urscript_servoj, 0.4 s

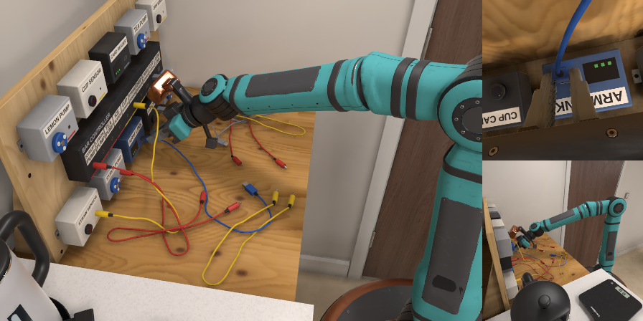R joints 49 2 113 58 26 -72, 613 -499 57, 75 -29 -59, 36 93 0, 16. Camera 555 428 738, -13 -75 -65, -98 18 -1
servoj([0.8467, 0.0274, 1.9800, 1.0121, 0.4562, -1.2618])
rq_move(218)

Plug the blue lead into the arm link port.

servoj([0.8469, 0.0288, 1.9786, 1.0151, 0.4554, -1.2648])
rq_move(255)
